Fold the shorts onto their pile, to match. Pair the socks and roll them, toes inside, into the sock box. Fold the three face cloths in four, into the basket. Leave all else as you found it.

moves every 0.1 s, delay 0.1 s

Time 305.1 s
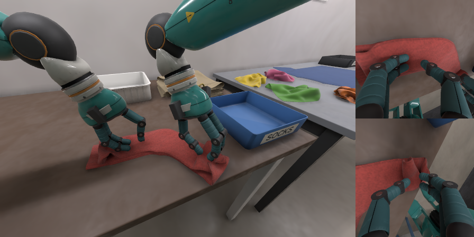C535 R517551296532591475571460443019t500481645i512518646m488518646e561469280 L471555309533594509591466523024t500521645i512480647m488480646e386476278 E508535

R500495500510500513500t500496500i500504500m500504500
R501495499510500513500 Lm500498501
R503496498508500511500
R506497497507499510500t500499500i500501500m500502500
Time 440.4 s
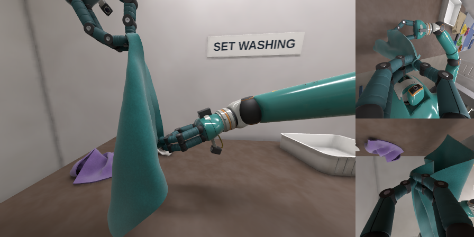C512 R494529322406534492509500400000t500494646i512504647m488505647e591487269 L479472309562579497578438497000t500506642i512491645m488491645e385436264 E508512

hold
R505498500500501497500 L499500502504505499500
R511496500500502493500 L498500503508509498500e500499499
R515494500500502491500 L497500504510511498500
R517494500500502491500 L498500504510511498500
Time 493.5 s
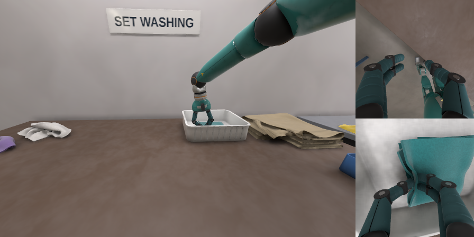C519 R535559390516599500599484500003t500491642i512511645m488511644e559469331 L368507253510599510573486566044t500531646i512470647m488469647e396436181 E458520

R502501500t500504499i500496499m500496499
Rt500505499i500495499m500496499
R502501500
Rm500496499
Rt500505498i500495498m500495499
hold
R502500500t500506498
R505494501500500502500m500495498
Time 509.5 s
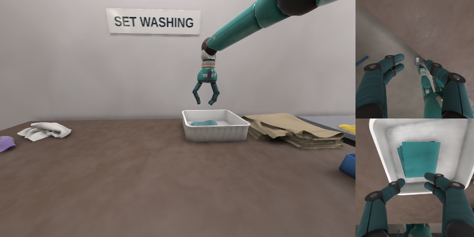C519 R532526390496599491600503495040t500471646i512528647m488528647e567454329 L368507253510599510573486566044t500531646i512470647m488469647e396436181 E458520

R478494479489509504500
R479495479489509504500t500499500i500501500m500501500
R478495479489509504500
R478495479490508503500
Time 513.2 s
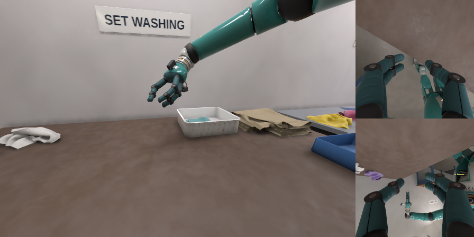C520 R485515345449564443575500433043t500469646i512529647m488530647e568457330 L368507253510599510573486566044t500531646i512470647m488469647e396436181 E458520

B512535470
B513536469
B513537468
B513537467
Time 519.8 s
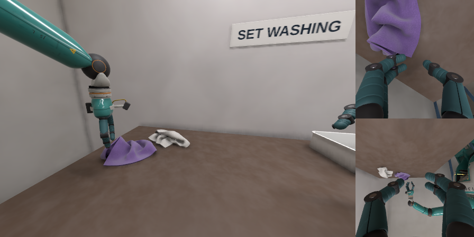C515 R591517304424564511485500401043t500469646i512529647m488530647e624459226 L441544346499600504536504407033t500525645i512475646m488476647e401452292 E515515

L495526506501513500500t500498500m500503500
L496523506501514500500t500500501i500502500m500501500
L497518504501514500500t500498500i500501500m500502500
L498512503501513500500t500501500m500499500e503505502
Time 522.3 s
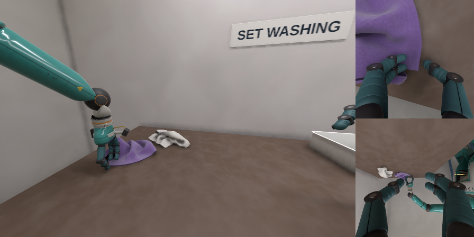C514 R591517304424564511485500401043t500469646i512529647m488530647e624459226 L438565349500600506507506400033t500526645i512475647m488475646e404463295 E515515

L500504501504500500500t500492498i500507499m500506499
L500504503t500486496i500511497m500510497
L499504504
L499503503t500488496i500510497m500510497
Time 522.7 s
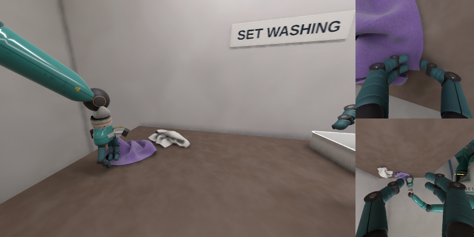C515 R591517303424564511485500401043t500469646i512529647m488530647e624459226 L438565350500600510507510401014t500515642i512484644m488484644e403463295 E515515

L499501502t500491497i500508498m500508498
L500501502t500493498i500507499m500507499
L500501502t500494498i500506499m500506499
L499501502m500506499
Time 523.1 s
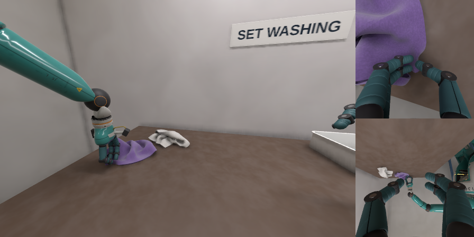C515 R591517304424564512485500401043t500469646i512529647m488530647e624459226 L438565351500600510507510401003t500509641i512490643m488489643e404463295 E515515

L499502503t500494498i500505499m500506499
L500502503i500505499
L500502503t500493498
L499502503i500506499m500506499
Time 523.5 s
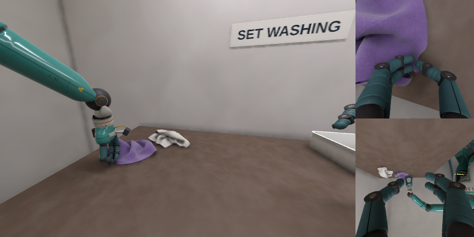C515 R591517304424564512485500401043t500469646i512529647m488530647e624459226 L438565353500600510507510401002t500509642i512491644m488490644e404464296 E515515

L499502503t500492497i500506498
L499502502500500501500
Lt500491497i500507498m500507498
L500503500500500500500
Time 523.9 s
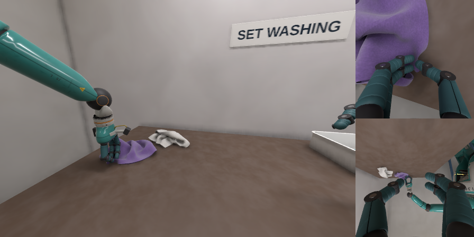C515 R591517304424564512485500401043t500469646i512529647m488530647e624459226 L438565354499599510507510401001t500509642i512491645m488491644e405464296 E515515

hold
Lt500490496
Li500508497m500508497
L500502499
L500496500500498500500
L501489500500495500500
L502483501500494500500
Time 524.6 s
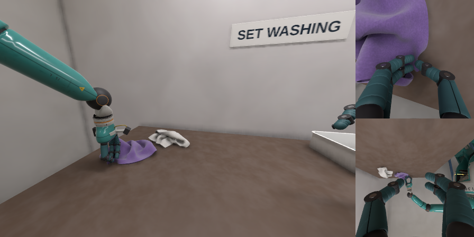C515 R591517303424564511485500401043t500469646i512529647m488530647e624459226 L438563353499599510509511401000t500509643i512491645m488491645e404462295 E515515

L502481501500494500500t500490496m500509497
L502482501499495500500
L502483501499495500500
L502483501500494500500i500509496
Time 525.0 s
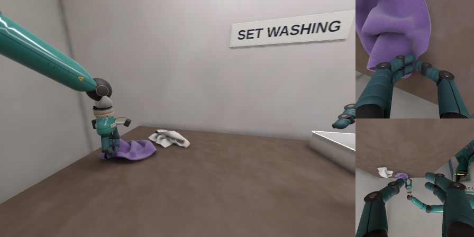C515 R591517304424564512485500401043t500469646i512529647m488530647e624459226 L439555354499599510518510402000t500508643i512492645m488491645e404458294 E515515

L502484501500494500500t500490496m500509497
L501490500
Le503495500
L500500500t500490495i500510496
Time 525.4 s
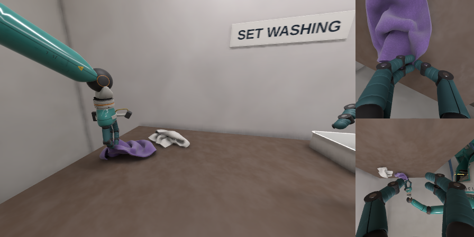C515 R591517304424564512485500401043t500469646i512529647m488530647e624459226 L439550354498599510524510403000t500507643i512492645m488493645e404455294 E515515

Lt500489495m500509496
hold
hold
hold
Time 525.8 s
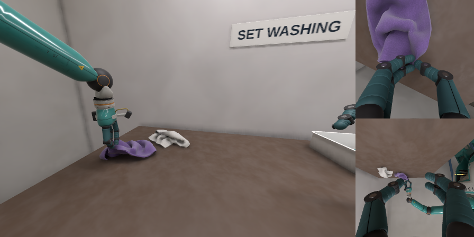C515 R591517303424564511485500401043t500469646i512529647m488530647e624459226 L439550354498600510524510403000t500507643i512492645m488493645e404455294 E515515

R495501500500500501500 L501497500499495498500
R490502501 L502493499497491496500
R488503501500500502500 L504487497496490494500
R489503500 L507482495496490494500
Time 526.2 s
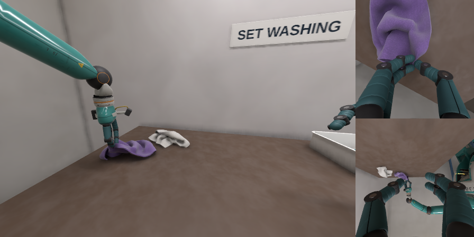C515 R588518304423563511485500401043t500469646i512529647m488530647e624459226 L440547353502600506534505406000t500507643i512492645m488493645e403454293 E515515

R489503500500500502500 L510477494496490494500
R489502501 L511473493496490494500
R488503501501500502500 L512470493496490494500i500510496
R489503501 L513468492496490494500
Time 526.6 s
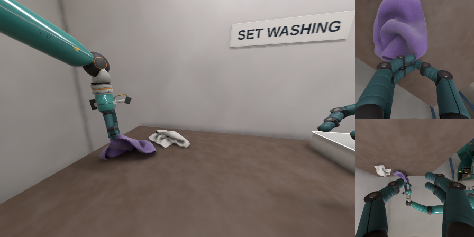C515 R583519304421561512485500401043t500469646i512529647m488530647e624460226 L445535350511599502548496412000t500507644i512492645m488493645e401450291 E515515

R489503500500500502500 L515466490495490494500
R489502500 L516465490495490495500i500510496
R489503501500500502500 L515466490496490495500e498484493
R488503501t500501500 L515468490496490494500
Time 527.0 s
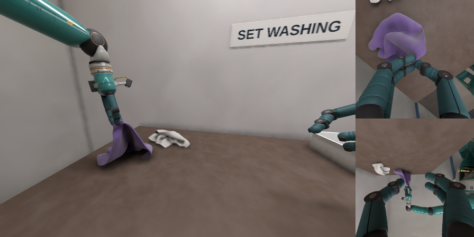C515 R578520304420559512485500401043t500469646i512529647m488530647e624461227 L452520346519598498560486421000t500507644i512493645m488494645e399444288 E515515

R488503501500500502500 L515470490496490494500
R489502501 L515473490496490494500
R489503500501500502500 L516474490495491495500
R488503500 L516475489495492495500t500488494
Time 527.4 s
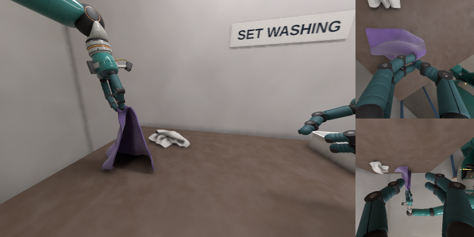C515 R573521305418556512485500401042t500470646i512529647m488530647e624462227 L459508341528596495569476432000t500507644i512493645m488494645e398440285 E515515

R489503501500500502500 L517475488495492495500
R488502501i500499500m500499500 L519474486495492495500
R489503501500500502500 L521473486495492495500e502488495
R489502501 L522473485495492495500e503487495
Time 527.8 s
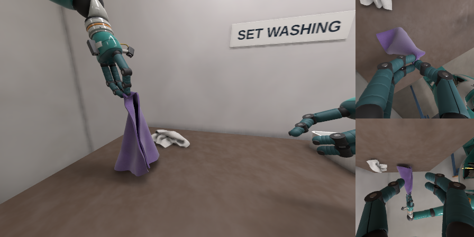C515 R568522305417554512485500401042t500470646i512529647m488529647e623463229 L467496335536593492574466442000t500507644i512493645m488494645e397435283 E515515

R489502500500500502500 L522474484495492495500
R488502500 L522474484495492495500
R488503501501500502500 L522475484494492495500
R489503501 L523475484495492495500
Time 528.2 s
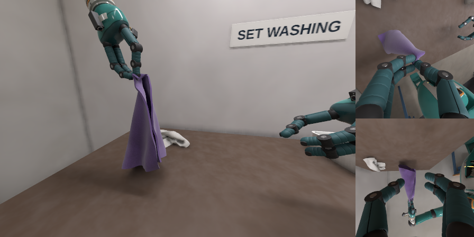C515 R562523306416552512486500401041t500470646i512529647m488529647e623465230 L477485328544589489578457455000t500507644i512493645m488494645e398431281 E515515

R489503500500500502500 L521477484495492496500
R489503501 L520478485495492495500
R489503501500500502500e497500505 L518481487495492495500
R488502501e497500505 L516483488495492495500
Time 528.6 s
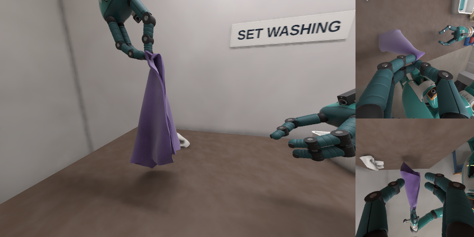C515 R558525306414550512486500401041t500470646i512529647m488529647e622466231 L486475321551585489579448467000t500507644i512493645m488494645e398428279 E515515

R488502501501500501500 L513486490495492495500
R489503500500500502500t500501500i500499500m500499500 L510488492495492495500
R489503500500500502500 L507492494495492495500
R489502501 L505495496495492495500
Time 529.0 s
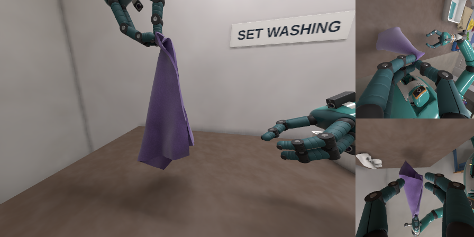C515 R553526306413548512486500401040t500471646i512528647m488528647e621467233 L490470317558581489578441481000t500507644i512493645m488494645e397427278 E515515

R493501501500500501500
hold
hold
hold
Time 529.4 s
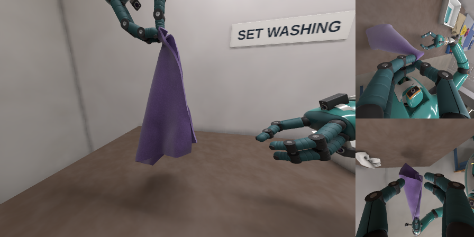C515 R551526306413547512486500401040t500471646i512528647m488528647e621468233 L491470317561579490578438486000t500507644i512493645m488494645e396428277 E515515

hold
hold
hold
hold
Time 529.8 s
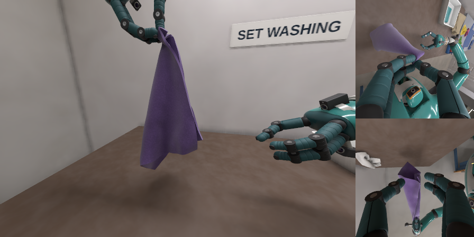C515 R551526306413547512486500401040t500471646i512528647m488528647e621468233 L491470317561579489578438486000t500507644i512493645m488494645e396428277 E515515

hold
hold
hold
hold
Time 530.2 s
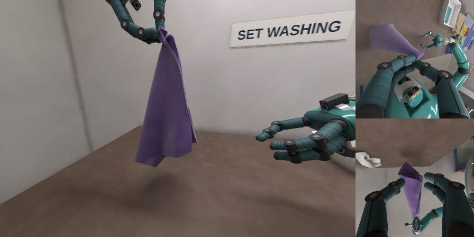C515 R551526306413547512486500401040t500471646i512528647m488528647e621468233 L491470317561579489578439486000t500507644i512493645m488494645e396428277 E515515

hold
hold
hold
hold
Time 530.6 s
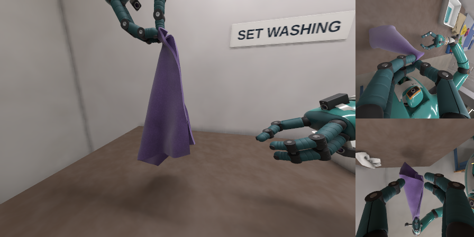C515 R551526307413547512486500401040t500471646i512528647m488528647e621468233 L491470317561579489578439486000t500507644i512493645m488494645e396428277 E515515

hold
hold
hold
hold
